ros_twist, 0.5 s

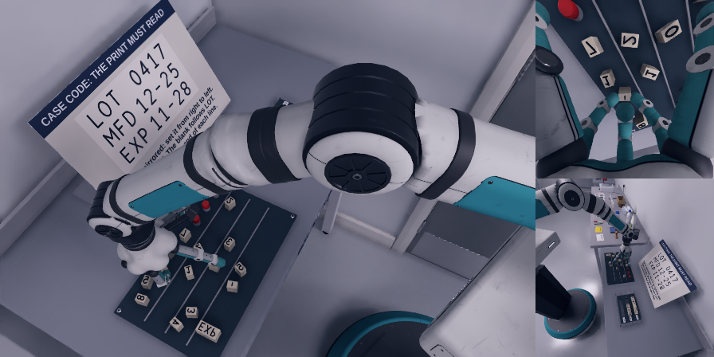R 579 387 30, -1 -9 -100, -49 87 -7, 88, tips 0 -119 127, 112 -36 129, 11 13 148, 13 -17 94, -16 -5 147. Base. Camera 194 454 849, 41 -37 -83, -66 -75 0

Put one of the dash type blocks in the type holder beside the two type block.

twist: {linear: {x: 0.001, y: -0.001, z: 0.018}, angular: {x: 0.00, y: 0.00, z: 0.00}}
gripper: {position: 0.073}
thumb: {thumb_x: 0.000, thumb_y: 0.000, thumb_z: 0.000}
index: {index_x: 0.000, index_y: 0.000, index_z: 0.000}
middle: {middle_x: -0.002, middle_y: -0.001, middle_z: -0.002}
ring: {ring_x: 0.000, ring_y: 0.000, ring_z: 0.000}
little: {little_x: 0.001, little_y: 0.000, little_z: -0.002}
cmd_vel: {linear: {x: 0.000, y: 0.000}, angular: {z: 0.000}}
